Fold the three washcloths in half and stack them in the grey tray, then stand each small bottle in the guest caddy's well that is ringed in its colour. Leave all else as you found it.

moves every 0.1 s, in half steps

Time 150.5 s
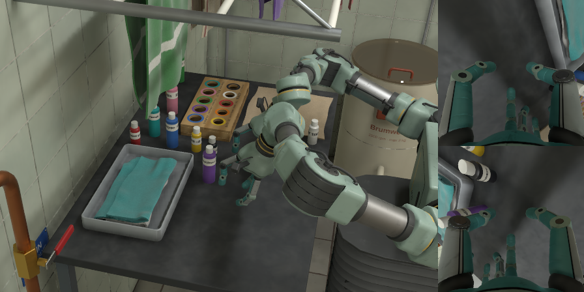C535 R528742583459591510588542478060t500462647i533519647m467519647e581703635 L519742547459590511412457522060t500538647i533481647m467481647e550678469

B493433498
B493433499
B493436499
B493440499
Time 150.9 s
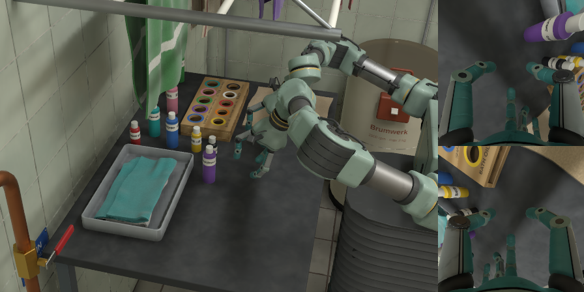C535 R537742610459591510588542478060t500462647i533519647m467519647e591703662 L528742575459590510412457522060t500538647i533481647m467481647e559678496

B494447499
B495455499
B496464499
B497475499
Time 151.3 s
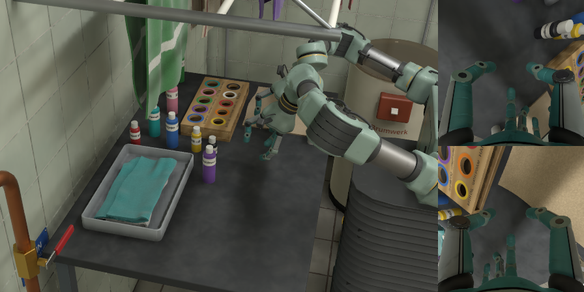C535 R544742628459591510588542478060t500462647i533519647m467519647e598703681 L535742593459590510412457523060t500538647i533481647m467481647e566678515

B499487500
hold
B500499500
L501498497 B499499500
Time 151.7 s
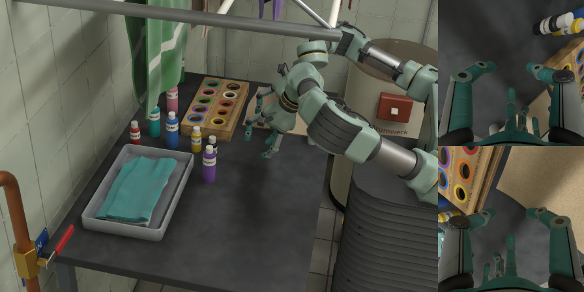C535 R544742629459591511588542478060t500462647i533519647m467519647e599703684 L535742594459590511412457522060t500538647i533481647m467481647e567678518

B499497500
B500496500
B500495500
B499495500
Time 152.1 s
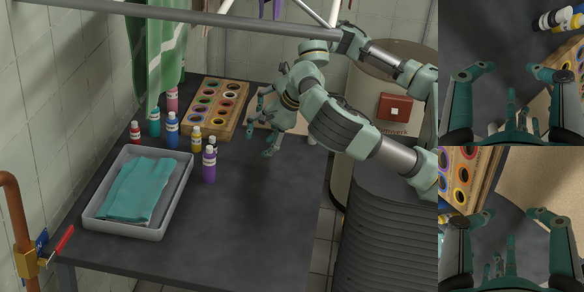C535 R545742631459591511588542478060t500462647i533519647m467519647e600703686 L536742596459590511412457522060t500538647i533481647m467481647e568678520

B499494500
B499493500
B499492500
B499492500
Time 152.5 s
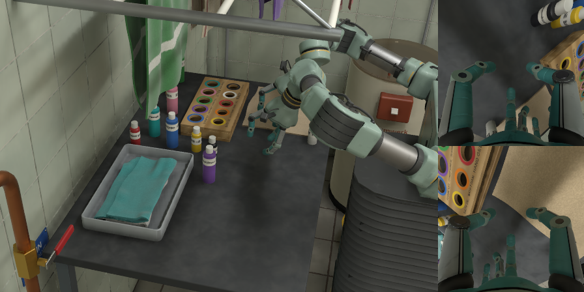C535 R546742634459591511588542478060t500462647i533519647m467519647e601703689 L537742599459590511412457522060t500538647i533481647m467481647e569678523

B500491500
B499491499
B499490499
B499490500
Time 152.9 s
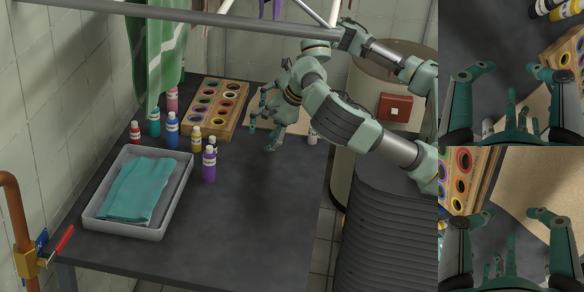C535 R548742638459591511588542478060t500462647i533519647m467519647e602703692 L538742603459590511412457523060t500538647i533481647m467481647e570678527

B499489500
B499489500
B499489500
B499489500
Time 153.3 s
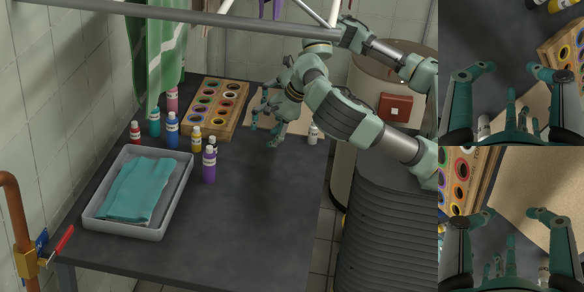C535 R549742643459591511588542478060t500462647i533519647m467519647e604703697 L540742607459590511412457523060t500538647i533481647m467481647e572678531

B498489500
B498489500
B499490499
B499490499
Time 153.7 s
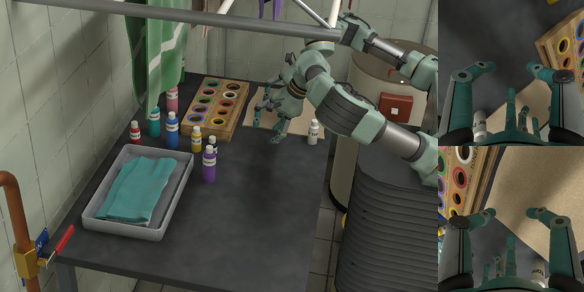C535 R551742647459591511588542477060t500462647i533519647m467519647e606703701 L542742612459590511412457523060t500538647i533481647m467481647e573678536

B499490500
B499491500
B499491500
B499492500
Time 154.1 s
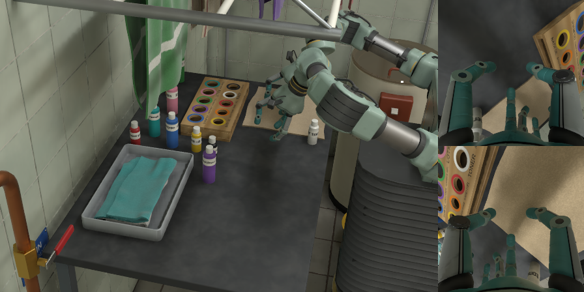C535 R552742651459591511588542477060t500462647i533519647m467519647e607703705 L543742615459590511412457523060t500538647i533481647m467481647e575678539

B499492500
B499493500
B500494500
B500495500
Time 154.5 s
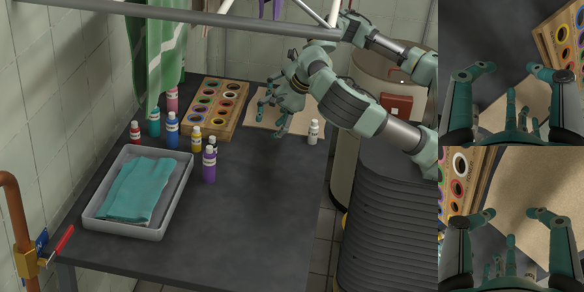C535 R553742653459591511588542477060t500462647i533519647m467519647e608703708 L544742618459590511412457523060t500538647i533481647m467481647e576678542

B500496500
B499496500
hold
B500498500
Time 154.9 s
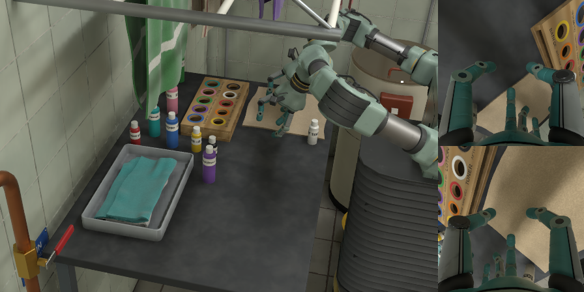C535 R554742655459591511588542477060t500462647i533519647m467519647e609703709 L545742619459590511412457523060t500538647i533481647m467481647e576678544

hold
hold
hold
hold
hold
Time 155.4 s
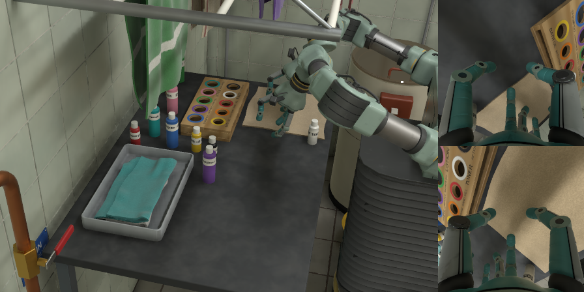C535 R554742655459591511588542477060t500462647i533519647m467519647e609703710 L544742620459590511412457523060t500538647i533481647m467481647e576678544

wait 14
R504498507499500498500 L504498507499500498500
R508498514498500496500 L508498514500500496500
R513498527498500492500 L513498527498500492500
R516498537498500488500 L516498539496498488500
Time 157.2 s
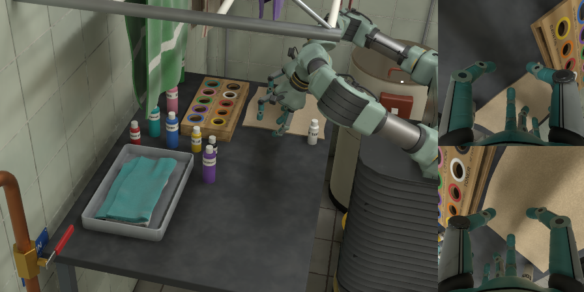C535 R554742657461591510589541477060t500462647i533519647m467519647e610703711 L545742621461591510412459523060t500538647i533481647m467481647e576678546

R519500547497498486500 L520500549497498486500
R521502552496498484500 L521502555496498484500
R524504557495498482500 L523504558497498481500
R526506556496498480500 L524506557496498480500
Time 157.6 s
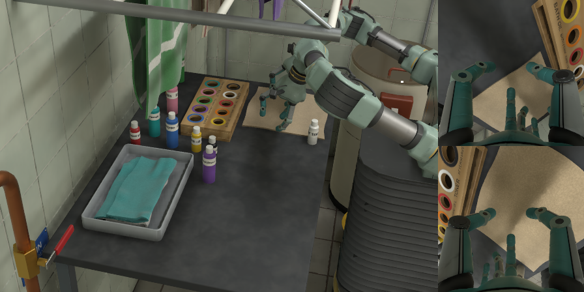C535 R557743665468595508592533477060t500462647i533519647m467519647e614704717 L548743629468595508408467523060t500538647i533481647m467481647e575679556

R527508554494498476500 L526508556495498478500
R526510552494498476500 L527512554494500476500
R523516547493500474500 L524518548495500473500
R523522542494500472500 L523524542494500472500
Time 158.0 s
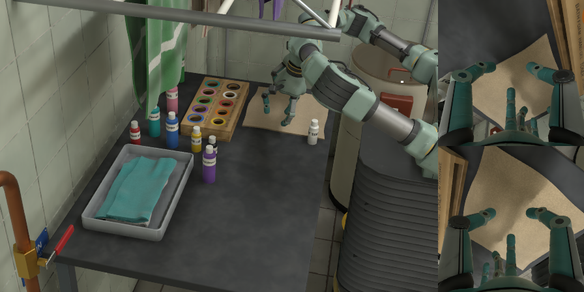C535 R562745673481598504595520477060t500462647i533519647m467519647e618704721 L552745638481598504405480523060t500538647i533481647m467481647e575681566

R519530535494500472500 L519530535494500472500
R518532529495500473500 L518532529495500473500
R514528522495500478500 L514530522496500480500
R512522514496500484500 L512522514496500484500
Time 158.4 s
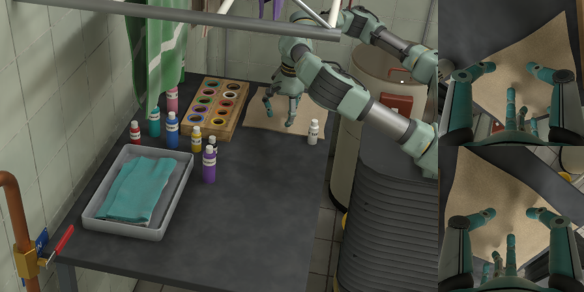C535 R565750678496600501597504477060t500462647i533519647m467519647e619706723 L555750644496600501403496523060t500538647i533481647m467481647e574686574

R508512507 L508512507
R505506502500500496500 L504504503500500496500
L502500499
hold
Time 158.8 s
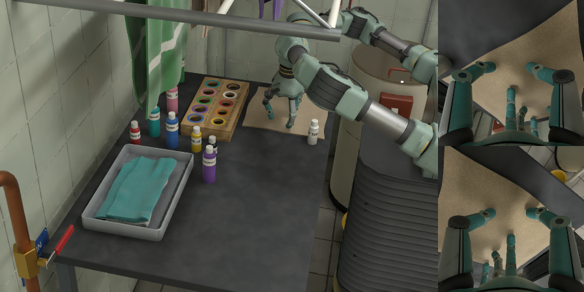C535 R566752680500600500597500477060t500462647i533519647m467519647e619707723 L556752645500600500403500523060t500538647i533481647m467481647e574688577

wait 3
R501496497
hold
hold
R499498498
R499502498 L501502497
R501506497 L503506496
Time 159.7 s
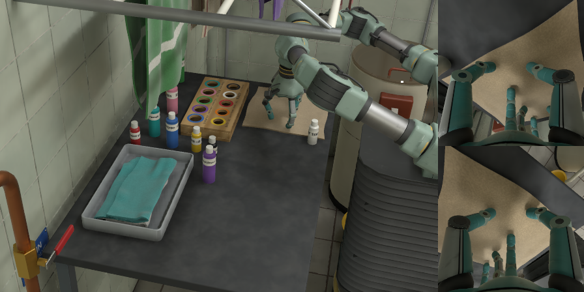C535 R566753679500600500597500477060t500462647i533519647m467519647e619707723 L556753645500600500403500523060t500538647i533481647m467481647e574688576

R501508497 L503508496
R501508497 L503508496
R501508497 L501508497
R501510497 L501510497i501499499m499499499
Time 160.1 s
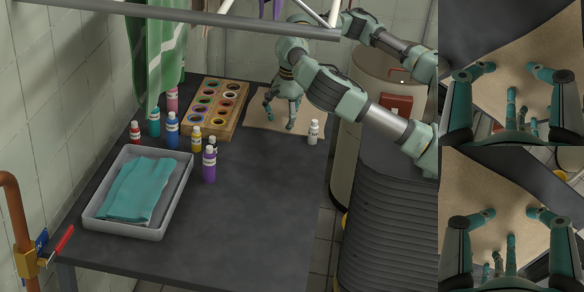C535 R566754679500600500597500477060t500462647i533519647m467519647e619708723 L556754645500600500403500523060t500539647i533481647m467482647e574689576

R501510497t500499499i500500499 L501510497
R501508497
Ri500501500 L501506497
R502506499t500503499i496498499m504497499 Lt500496499i497502500m504502500
Rt500512498i485492497m515491496 L502506495t500488497i487507497m514508497
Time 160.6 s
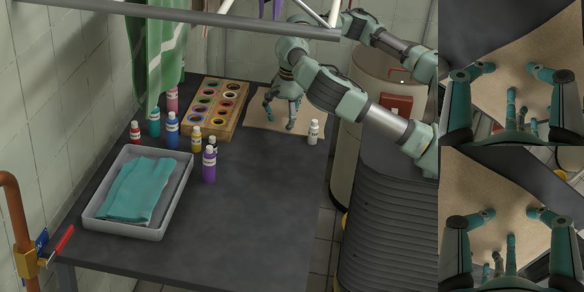C535 R566754679500600500597500477059t500463646i533518646m468519646e619708723 L556754645500600500403499523059t500537646i533481646m467481646e574689576

R501506502t500522493i473485489m527485489 L501504493t500478493i475514491m526515490
R502504504t500530488i463480480m537479480 Lt500470488i463521481m537521480
R502502504t500524490i472484484m528484484 L498502492t500476489i471517483m531517482
R504500503t500511498i490494497m510494497 L501500493t500489497i488507495m513507495
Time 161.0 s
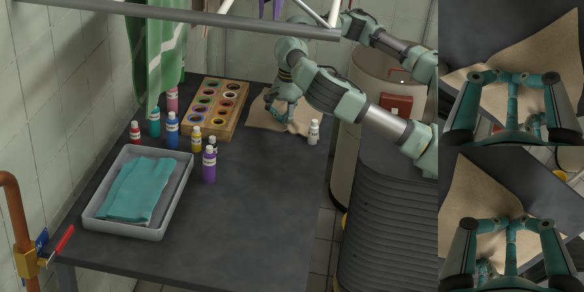C535 R565755680500600500597500477000t500487639i505503635m495503635e619708723 L556755644500600500403500523001t500508636i508499636m491499636e573690576

R504500503t500505500i496498501m504498501 L502500492t500498502i493501500m509501499
R504504503t500497503i505503506m495503505 L501502493t500508506i502495505m500495504
R505506504t500491504i514508509m486508508 L501504493t500514507i511490507m490490507
R503506505t500473507i509506507m491505507 L501504493t500516507i514489507m486488507
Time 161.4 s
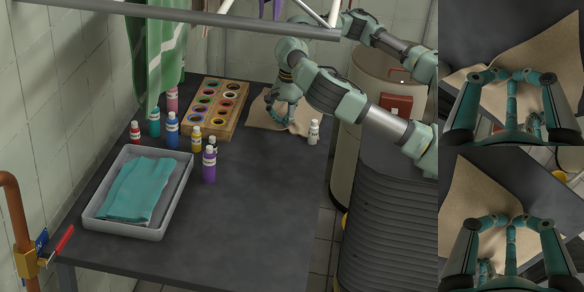C535 R566755680499600500597501477012t500484642i511507642m488506642e619709724 L556755643500600500403500523011t500513641i513493642m488495642e573690575

R503506505t500459507i492495497m508495497 L499504494t500526509i504496504m495495505
R501506506t500476505i478487484m524487484 L499506494t500543508i487507495m513506495
R498510508t500492501i472484478m529484477 L496508493t500514503i464520480m537520480
R493510508t500507496i472486480m528486480 L490510494t500502498i463520483m537520483
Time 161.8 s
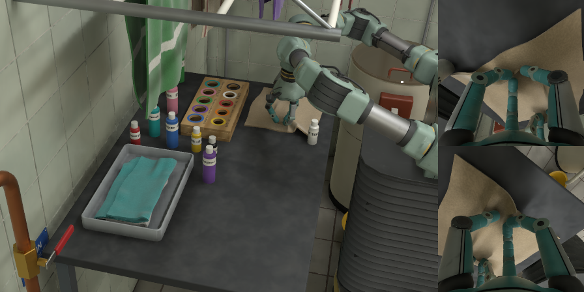C535 R567755681499600500597501477013t500471644i505495637m495494637e620709724 L557754643499600501403499524013t500526644i508502643m491502643e573689574

R496508509t500510495i468488485m532489485 L489510492i469514486m532514486
Rt500502503i513516509m488518509 Lt500501499i471509484m530509484
R504504507t500496504i501511504m501512504 L493510490t500501500i476506485m527508483
R503508505t500508499i486501492m517502492 L492510489t500505502i482502490m522504488
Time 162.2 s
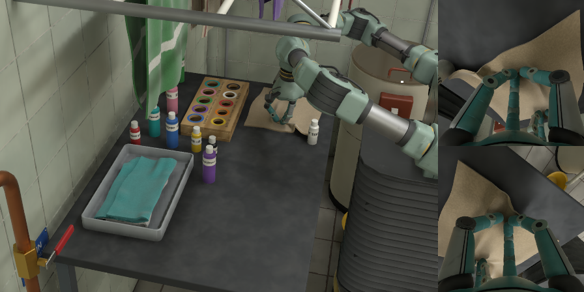C535 R566755682499600500597501477008t500476644i506500643m493499644e620709725 L557753642500600501403500524012t500526643i503506646m493504648e573689574

R503508505t500518492i473489481m528489480 L492508489t500500501i478505486m526507484
R503508505t500524488i470485473m532486471 L492506489t500504504i497494501m506495499
R501506506i470487473m533487471 L492506489t500495503
R499506507i470487473m534488471 L493508488t500493502
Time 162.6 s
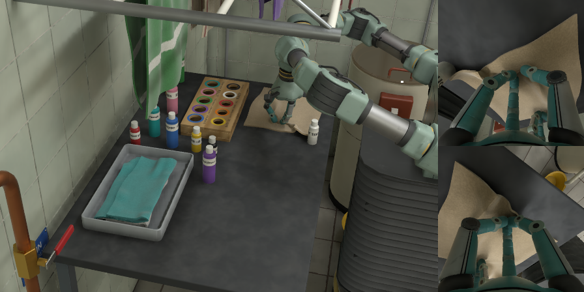C535 R567755682500600499597500477001t500487640i503497642m494495643e621709725 L556753642500600501403499524010t500526647i501503647m490501649e573689573

Rt500509495i474490480m530491478 L496508488t500489500
R500506509t500495506i506508504m499509503 L498508488t500487500
R500506509t500493506i500504504 L498508488t500495500
Rt500496504 L498508488t500494500
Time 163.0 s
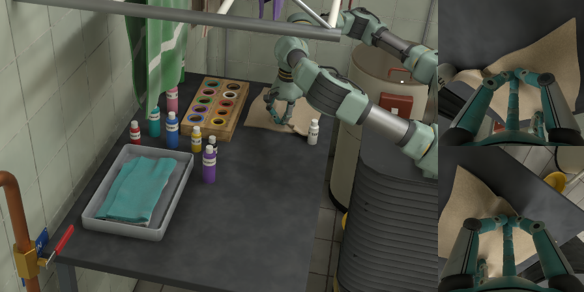C535 R566754683499600499597501477003t500484645i503500645m491498645e621708725 L555753641500600502403499524004t500516647i501501647m487500650e573688572

R503508505t500500502 Lt500493499
Rt500501502i498500502 L499508489
R504508503t500502501 Lt500493499
R504506503t500503501 L500508491t500493499
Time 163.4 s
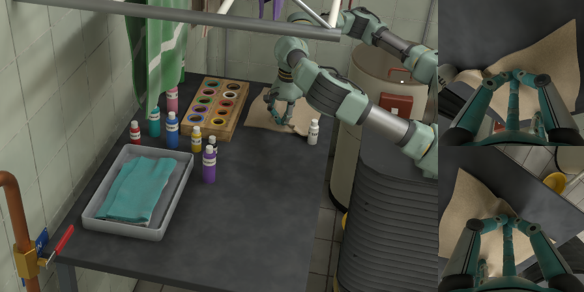C535 R566754684499600500597501477001t500485646i500500646m489499646e621708726 L555753641500600502403499524002t500511648i501498648m486500651e573688572

Rt500504501 Lt500493499
R504508500t500505500 Lt500492498
Rt500503499i499499499m505505499 Lt500491498
Rt500514492i484490488m520496489 Lt500491498
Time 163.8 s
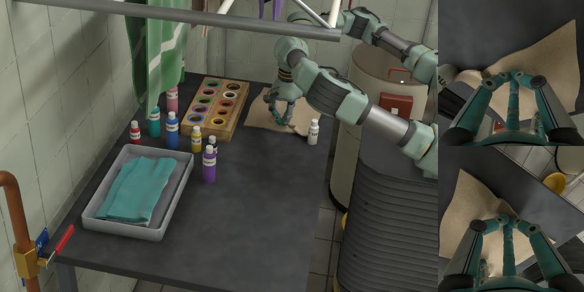C535 R566754684499600500597501477000t500488647i500501646m488499646e622708726 L555753641500600502403499523002t500508649i501496648m486500651e573688571

Rt500524485i473483475m532489477 Lt500487493i488510491m525506488
Rt500528480i467480464m538485467 Lt500477485i476518478m538514475
Rt500525482 Lt500468476i467524463m547519459
Ri469479465m537490469 Lt500470477i469525463m545519458
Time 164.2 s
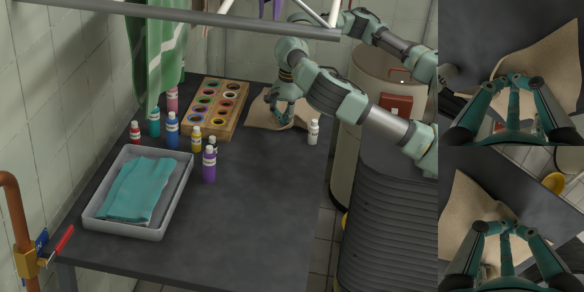C535 R567755684500600500597500477007t500501639i483503638m494485639e622708726 L556753640500600501403500524004t500497643i486494640m495510645e573688571

Rt500520486i478478471m537494472 L498506492i475526467m542515460
Rt500511492i488479479m528503481 Lt500485488i490523481m530503475
Rt500509494i491478481m526504483 Lt500488490i493522484m529501477
Rt500509493m528502480 Lm530502476
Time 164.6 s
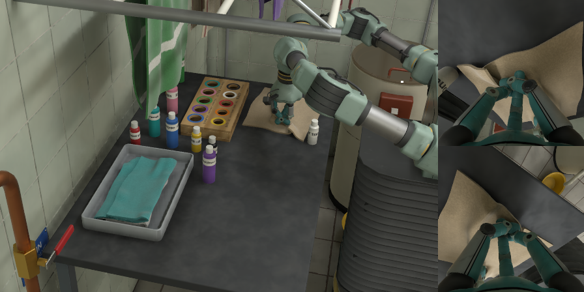C535 R567755684500600500597500477018t500510636i477505634m496483640e622709726 L555754640500600500403500523022t500485636i475495632m500517641e573689571

Rt500510494m534500475 Lt500491493m532502473
Rt500510494i492477482m535499474 Lt500492494m533502472
Rm536499473
Rt500510493m536499472 Lt500493493
Rt500510492
Li495522486
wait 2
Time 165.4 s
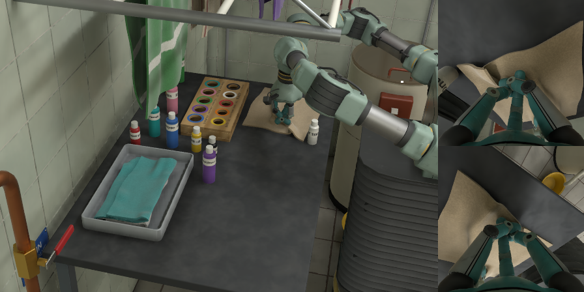C535 R567755684500600500597500477019t500511637i477505634m497483641e622708726 L555754640500600500403500523024t500485636i474495632m501518640e573689571

hold
Lt500492493m532501473
hold
hold
Lt500492492
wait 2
R502496499 L501496497t500493494
R502490499 L501490497498500501500
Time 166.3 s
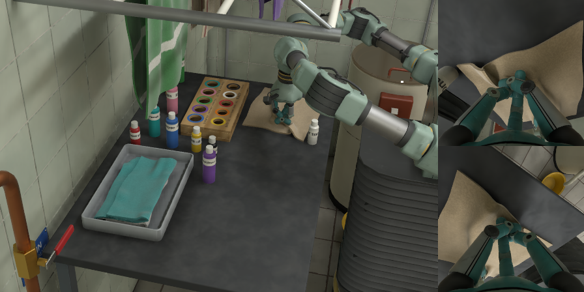C535 R567755684500600500597500477020t500512637i477505634m497482641e622708726 L555754640500600500403500523025t500484635i474496631m501518639e573689572

R501482497501500502500i492479483m534498472 L501482497497500504500t500494494i496520487m530502474
R499476498503500505500t500501499i499483491m527502481 L500476500498500505500t500500498i503515495m523498483
R498470496503500510500t500492506i511490503m514508495 L498472501500500509500t500510506i514508506m510491497
R495470496504500512500t500477509i529501511m495519504 L498474501501500511500t500526511i532498514m491479506
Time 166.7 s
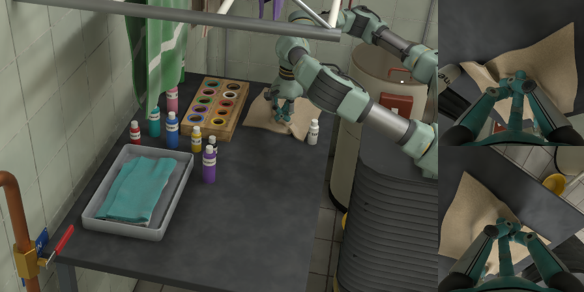C535 R566752684497600501597503477017t500510638i479506635m496483642e622707726 L555751640497600499403497523023t500486636i475495632m499519640e574686572

R494472494504500512500t500484508i526499512m498518505 L499476503504500512500t500520510i529500515m494481507
R493476492503500510500t500481507i528502511m494521504 L500480504504500512500t500522509i531497514m492478507
R493478490503500510500t500493503i517499509m504513502 L498482505504500512500t500508504i518501509m503486503
R491480491503500510500t500490502i518502506m499512500 L496484505503500510500t500510502i519498506m499487500
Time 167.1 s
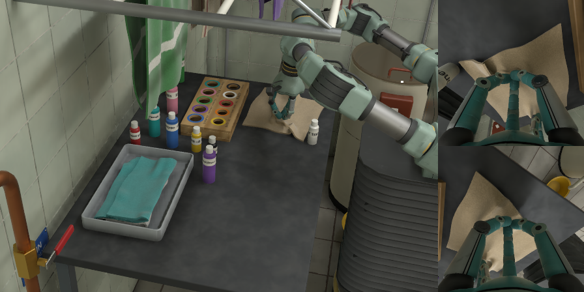C535 R565748683491600503597509477001t500493646i503507646m489501647e622705726 L554748641490600501403490523001t500507646i503493645m489499648e575684572

R492482493502500508500t500484501i518507502m492511500 L496486505502500508500t500516501i519495502m492489499
R494486494501500506500t500477500i522509500m483514499 Lt500523500i523491501m484486499
R495488496t500481500i519508500m484511500 L499492503500500504500t500519500i519491500m484489500
Lt500511500i512494500
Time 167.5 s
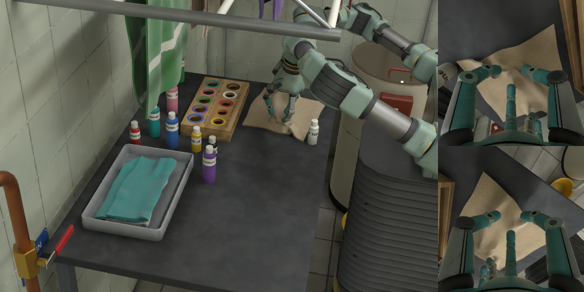C535 R563746683488599503597512477044t500469646i525515646m474515646e622704725 L554746642488599502404488523043t500530647i525485646m475486646e575683572

R500494496501500502500
hold
hold
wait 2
R509498495499500498500t500502499i497499499m503499499 L511498499501500497500t500497499i498501499m503501499
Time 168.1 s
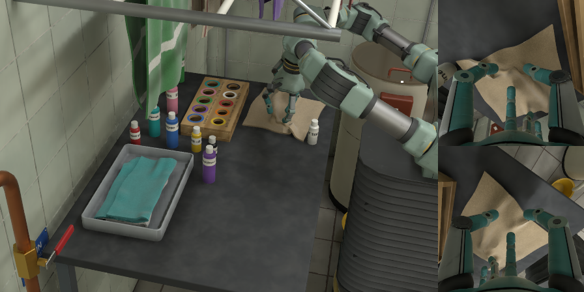C535 R563746682488599504596513477050t500467646i529516646m471516647e622704725 L553746642487599501404487523050t500533647i529483646m471484646e576682572

R519498490499500494500t500507498i491495497m510495497 L521498500500500496500t500492498i492505498m509505498
R537498480496500488500t500504500i496498500m504498500 L539498501499500489500t500495500i497502500m504502500
R551498472496500484500t500506501i495497501m505497501 L554498503498500483500t500493501i495503501m505503501
R563498466495500478500t500509502i493496502m507496502 L566500505496500475500t500492501i492504501m507504501
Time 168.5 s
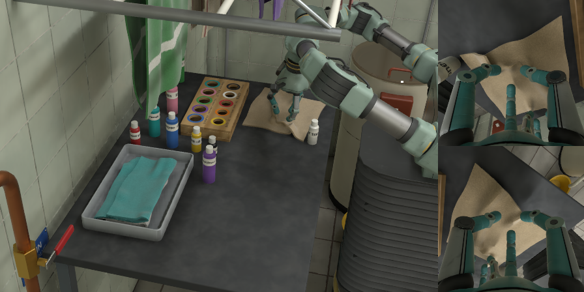C535 R568746680492600502597508477038t500473646i523513646m477513646e622703725 L558746643492600501403492523038t500526646i524486646m477487646e576682573

R567502464493500474500t500503499i496497499m505497499 L570504503495500471500t500496499i495503499m505503499
R561512469493500474500t500514494i482490491m518489491 L564512501496500475500t500486494i483510492m518510491
R550524475496500480500t500505500i496498500m504497500 L554522498498500479500t500496500i497502500m504502500
R534528484497500486500t500501502i500500502m500500502 L538528498t500499502
